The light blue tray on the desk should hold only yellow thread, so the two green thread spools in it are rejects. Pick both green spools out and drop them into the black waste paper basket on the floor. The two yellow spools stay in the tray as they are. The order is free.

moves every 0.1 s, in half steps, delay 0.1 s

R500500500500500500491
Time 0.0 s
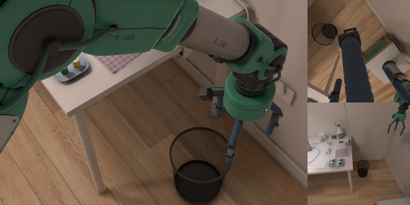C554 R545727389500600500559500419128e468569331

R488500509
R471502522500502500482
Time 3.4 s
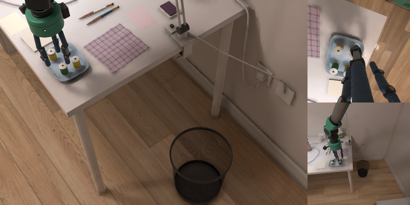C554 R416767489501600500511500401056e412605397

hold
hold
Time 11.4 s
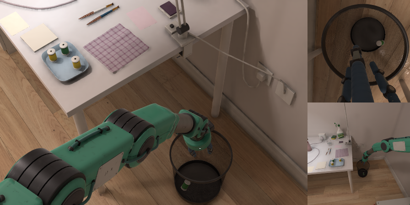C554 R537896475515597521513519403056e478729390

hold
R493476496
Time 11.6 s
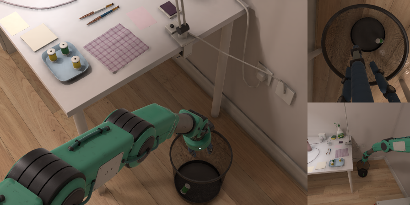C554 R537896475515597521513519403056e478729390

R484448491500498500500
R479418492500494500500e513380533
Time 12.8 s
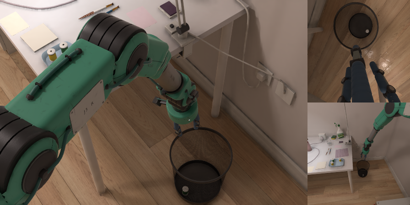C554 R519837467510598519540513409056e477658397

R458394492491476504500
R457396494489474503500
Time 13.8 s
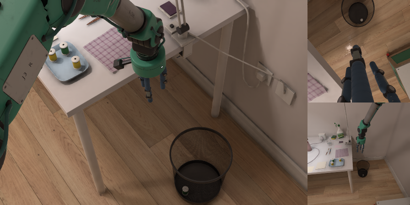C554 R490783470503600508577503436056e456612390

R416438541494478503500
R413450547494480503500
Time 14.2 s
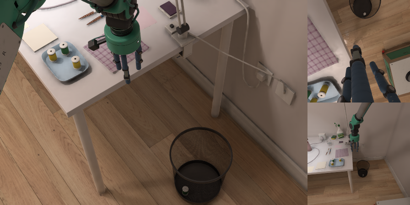C554 R471771479501600504586501450056e444605392

R408474555496486502500
R406484559496488502500
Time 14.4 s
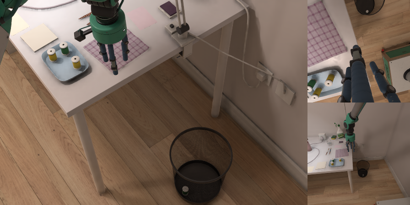C554 R461767485501600502589500455056e438605394

R407492562497490501500
R406498563499492502500
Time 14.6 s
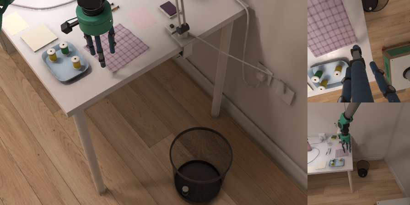C554 R450766491501600501591500458056e432606397

R407504562499496502500
R410508564
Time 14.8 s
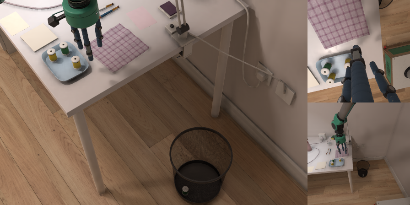C554 R440766498501600500592499461056e426610400

R413512563502498501500
R424514555
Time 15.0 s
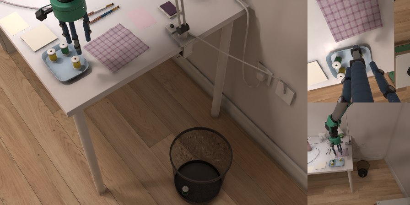C554 R430767505501600499592499461056e421614404

R436512546
R452508535
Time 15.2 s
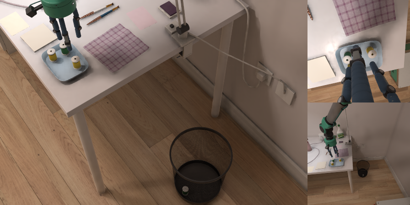C554 R422769511501600499592499462056e416619407

R466506522
R485502510
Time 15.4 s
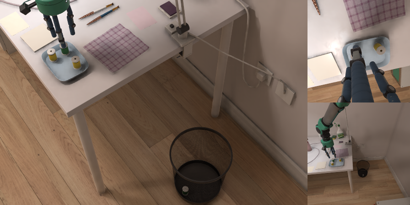C554 R417770514501600500592499462056e413623409

hold
hold
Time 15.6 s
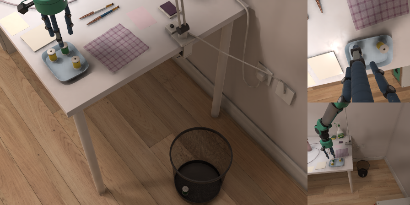C554 R416770515501600500592499462056e412624410

hold
R499522502
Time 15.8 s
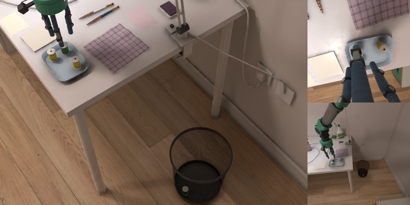C554 R416770515500600500592500462056e412624410

R501544503
R499552502
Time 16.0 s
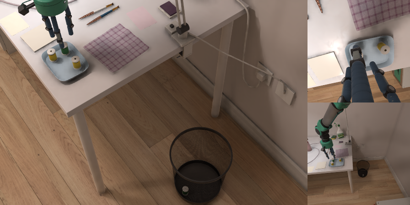C554 R416773515500600500592500462056e412625410

R500544500
R500534500
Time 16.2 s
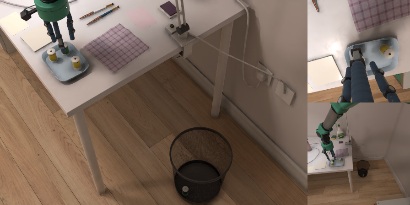C554 R416779516500600500592500462056e412630412

R500530500
R500514500
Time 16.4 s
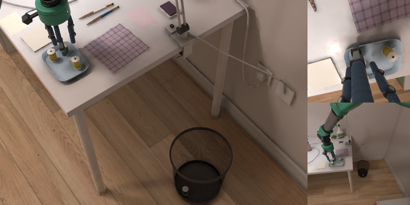C554 R416783516500600500592500462056e412632413

R500502500
hold
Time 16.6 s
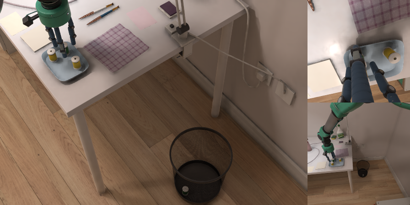C554 R416784516500600500592500462056e412633413

R501500498500500500462
R500498500
R500498500
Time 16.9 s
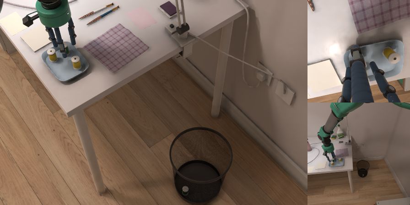C554 R416784515500600500592500462056e412633413

hold
hold
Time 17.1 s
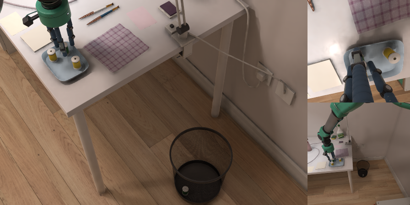C554 R416784515500600500592500462033e412633413

hold
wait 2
R500478500
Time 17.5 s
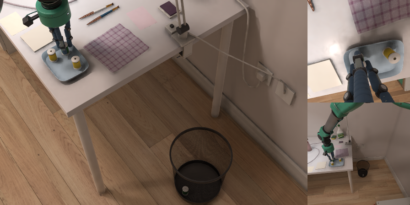C554 R416784515500600500592500462027e412633413

R500454500
R500428500
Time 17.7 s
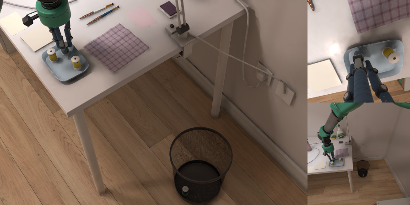C554 R416783515500600500592500462027e412632413

R499424497
R500434500
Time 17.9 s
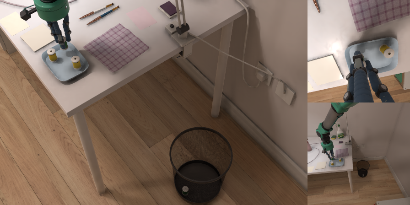C554 R416775515500600501592500462027e412627411

R500454500
R500478500
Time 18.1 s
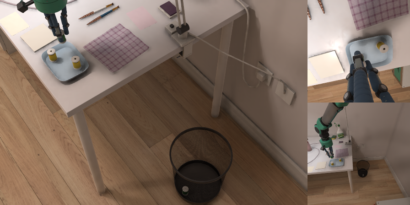C554 R416766516500600501592500462027e412621408

hold
hold
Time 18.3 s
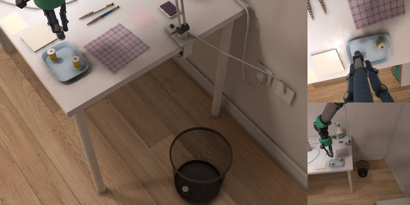C554 R416764515500600500592500462027e412621408

hold
R520496486
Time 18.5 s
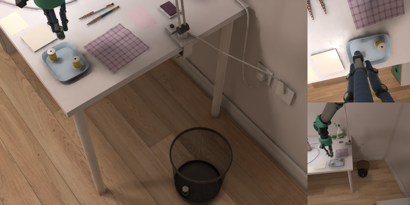C554 R416764516500600500592500462027e412621408

R542494471
R563490455
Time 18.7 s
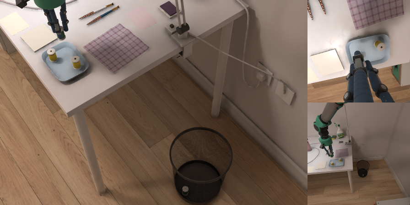C554 R418764515501600500592500462027e412620408

R575488446
R585490441
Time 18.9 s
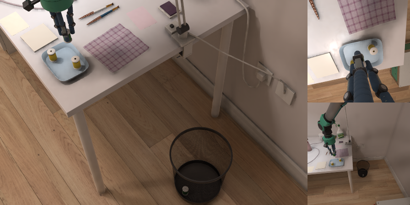C554 R426763508500600501592500462027e419613403

R588494440
R590498441
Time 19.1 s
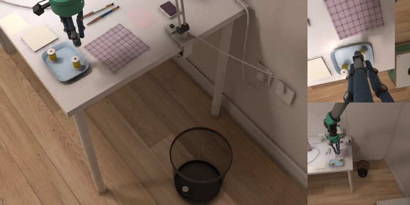C554 R434762503500600501592500462027e421611402

R591500439
R590506441
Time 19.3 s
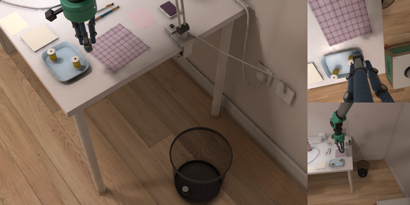C554 R443762497500600501592501462027e427608398

R589514443
R586524443
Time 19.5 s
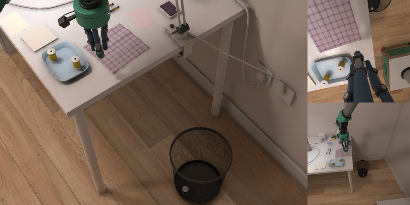C554 R454763491500600501592501462027e432606395

R587530446
R586536451
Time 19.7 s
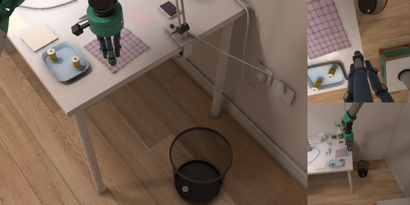C554 R463765484500600500592501462027e438605393

R584544454
R580556458501500498500
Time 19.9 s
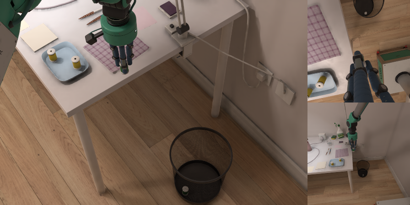C554 R473769479500600500592501462027e443606392

R577560463502500497500
R574568469503500495500
